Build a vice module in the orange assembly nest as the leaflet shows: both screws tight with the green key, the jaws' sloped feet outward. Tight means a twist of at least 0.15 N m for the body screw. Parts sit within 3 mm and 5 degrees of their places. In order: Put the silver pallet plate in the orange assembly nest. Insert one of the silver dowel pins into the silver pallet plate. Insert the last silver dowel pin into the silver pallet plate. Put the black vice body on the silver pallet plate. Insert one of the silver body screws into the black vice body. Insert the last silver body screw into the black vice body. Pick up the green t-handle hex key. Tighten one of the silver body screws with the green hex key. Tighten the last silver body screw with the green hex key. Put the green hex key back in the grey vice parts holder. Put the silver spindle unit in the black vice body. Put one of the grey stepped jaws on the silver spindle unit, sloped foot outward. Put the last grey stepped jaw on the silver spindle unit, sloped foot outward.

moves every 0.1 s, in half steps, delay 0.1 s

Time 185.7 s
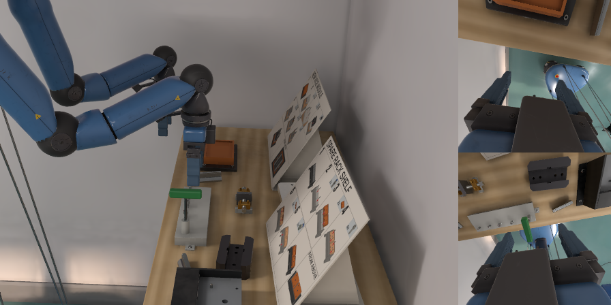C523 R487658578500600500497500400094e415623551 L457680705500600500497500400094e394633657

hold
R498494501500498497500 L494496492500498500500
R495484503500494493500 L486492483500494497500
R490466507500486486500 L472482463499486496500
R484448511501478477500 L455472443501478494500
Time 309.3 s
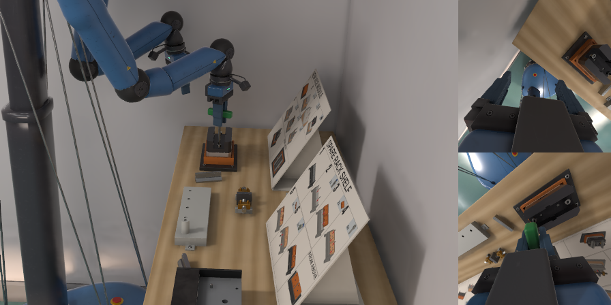C523 R501672701500600500558500582022e440626650 L465663758511599506544500410094e393634721

R500500500500616500500
R500500500500616500500
R500500500500614500500
R500500500500616500500
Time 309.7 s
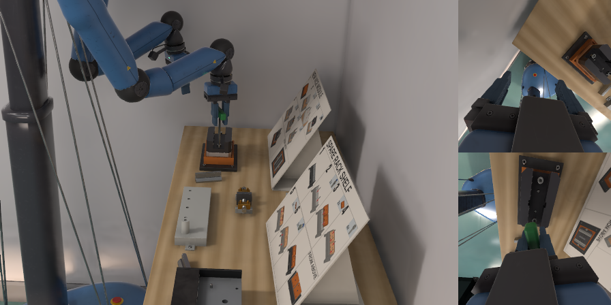C523 R501672701500600500600500508022e440626650 L465663758511599506544500410094e393634721

R500500500500616500500
R500500500500616500500
R500500500500616500500
R500500500501616502500
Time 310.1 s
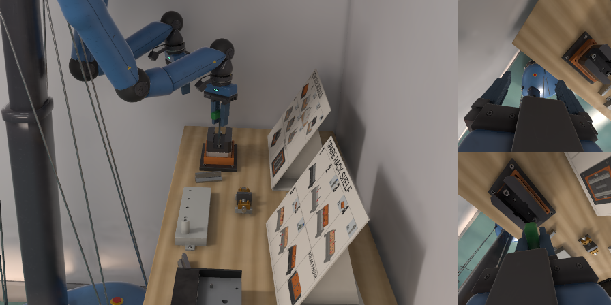C523 R501672701500600500577500436022e440626650 L465663758511599506544500410094e393634721

R500500500501616502500
R500500500500616500500
R497500500500616500500
R497500500500616500500
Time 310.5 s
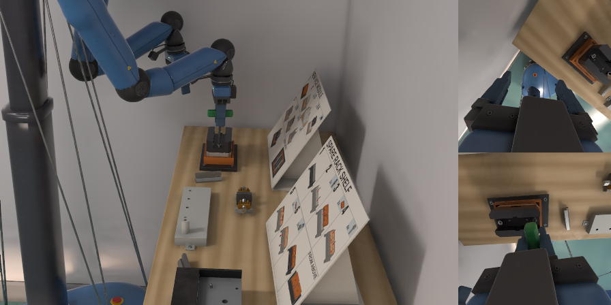C523 R501672701500600500499500400022e440626650 L465663758511599506544500410094e393634721

R500500500500616500500
R500500500501616502500
R499500498500616500500
R498500501500616500500
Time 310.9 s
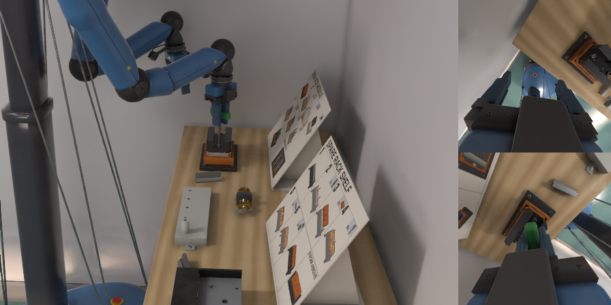C523 R501673701500600500422500437022e440626650 L465663758511599506544500410094e393634721

R498500501500616500500
R498500501500608500500
R498500501502566499500
R500500500502522499500
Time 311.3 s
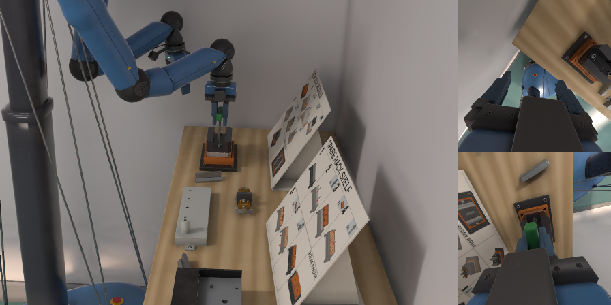C523 R501673701500600500401500513022e440626650 L465663758511599506544500410094e393634721

R500500500501504502500
hold
hold
R498490501500494500500
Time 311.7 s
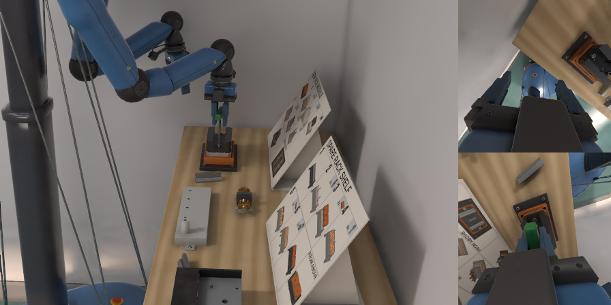C523 R501673701500600500401500517022e440626650 L465663758511599506544500410094e393634721

R498482501500482500500
R500482500500444500500
R500492500500406500500
R500498500500388500500
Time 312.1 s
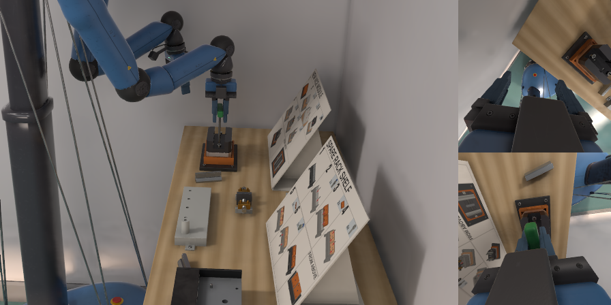C523 R500670701500600500403500476022e441626650 L465663758511599506544500410094e393634721

R500500500500386500500
R502500499500386500500
R500498500500386500500
R500498500500386500500
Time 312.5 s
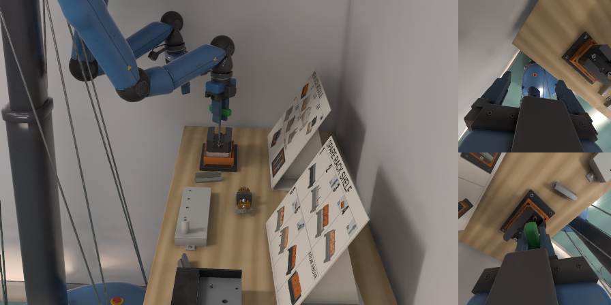C523 R501670701500600500455500410022e441626650 L465663758511599506544500410094e393634721

R500498500500384500500
R500500500500386500500
R500500500500386500500
R500500500500386500500
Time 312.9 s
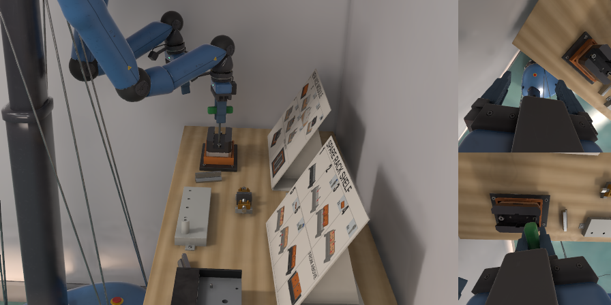C523 R501670701500600500540500408022e441625650 L465663758511599506544500410094e393634721

R498498501500386500500
R497498500500386500500
R499500498499384498500
R500500500499384498500
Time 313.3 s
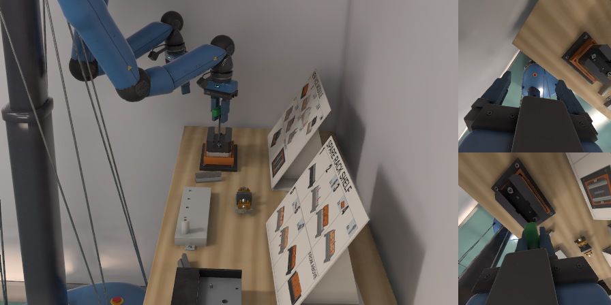C523 R501670701500600500596500472022e440626650 L465663758511599506544500410094e393634721

R500498500500386500500
R500498500500386500500
R500500500500384500500
R500500500500386500500
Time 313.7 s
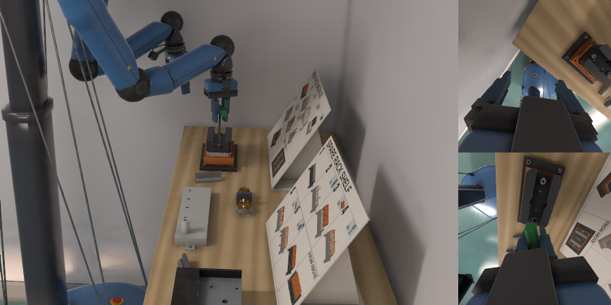C523 R501670701500600500589500546022e441626650 L465663758511599506544500410094e393634721

R500498500500386500500
R499498498500386500500
R497500500500384500500
R500502500500384500500
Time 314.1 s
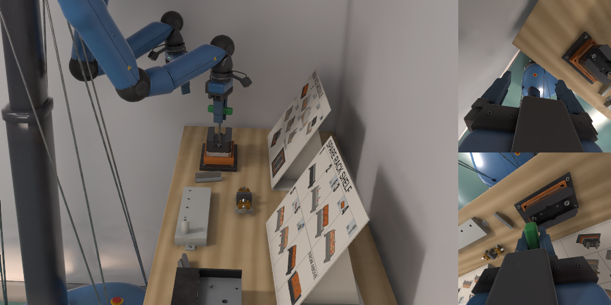C523 R500670701500600500522500598022e441626650 L465663758511599506544500410094e393634721

R500502500500392500500
R500508500502434499500
R499516498
R499514498500496500500
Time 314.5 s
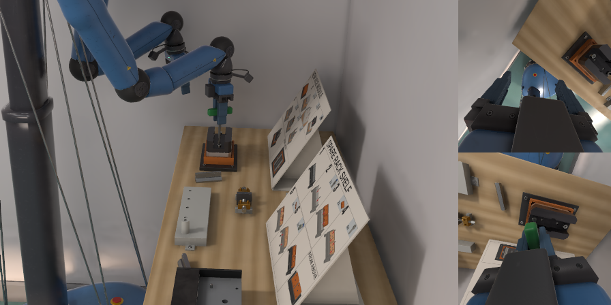C523 R500672701500600500461500592022e440626650 L465663758511599506544500410094e393634721

hold
hold
R500500500500550500500
R500500500500598500500
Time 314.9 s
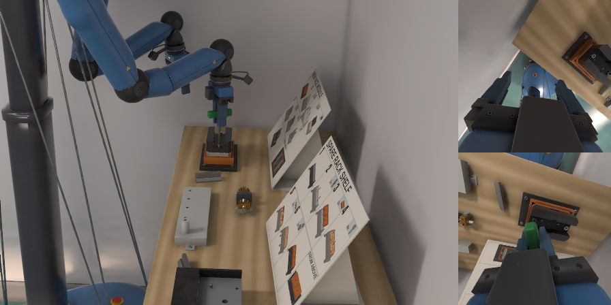C523 R500673701500600500465500594022e440626650 L465663758511599506544500410094e393634721

R500500500500614500500
R500500500500614500500
R500500500500614500500
R500500500500616500500
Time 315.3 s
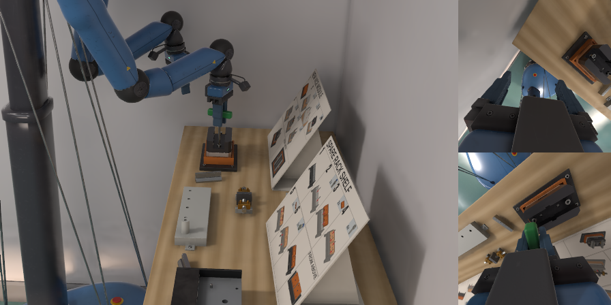C523 R500673701501600500557500582022e440626650 L465663758511599506544500410094e393634721

R500500500501616502500
R500500500501616502500
R500500500500616500500
R500500500500616500500
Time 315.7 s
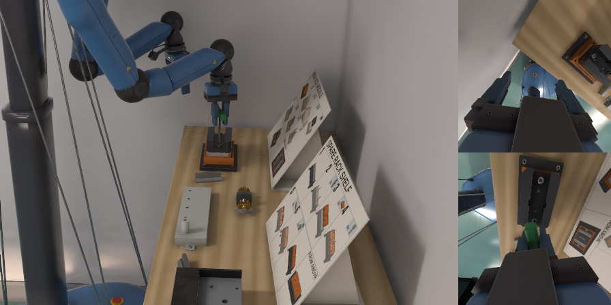C523 R501673701500600500598500519022e440626650 L465663758511599506544500410094e393634721

R500500500500614500500
R500500500501614502500
R500500500501616502500
R500500500500616500500
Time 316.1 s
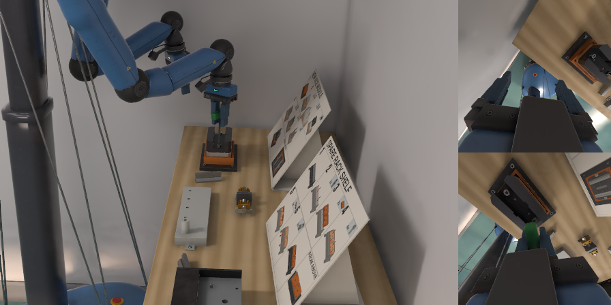C523 R501673701500600500577500437022e440626650 L465663758511599506544500410094e393634721

R500500500500614500500
R500500500500616500500
R500500500500616500500
R500500500500616500500
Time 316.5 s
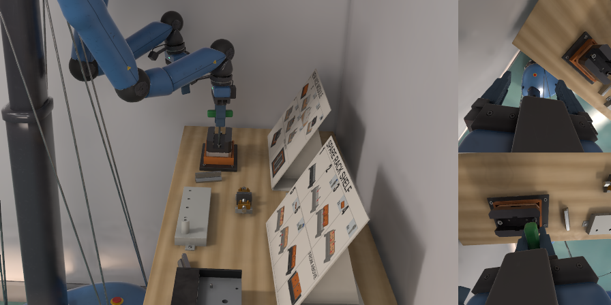C523 R501673701500600500500500400022e440626650 L465663758511599506544500410094e393634721

R500500500500614500500
R500500500502614499500
R499500498502616499500
R500500500502612499500
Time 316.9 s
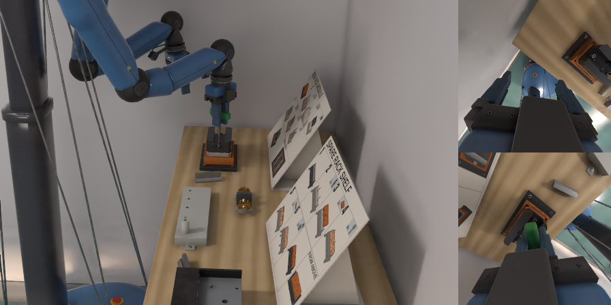C523 R501673701500600500423500436022e440626650 L465663758511599506544500410094e393634721

R498500501500584500500
R498500501500552500500
R500500500500526500500
hold
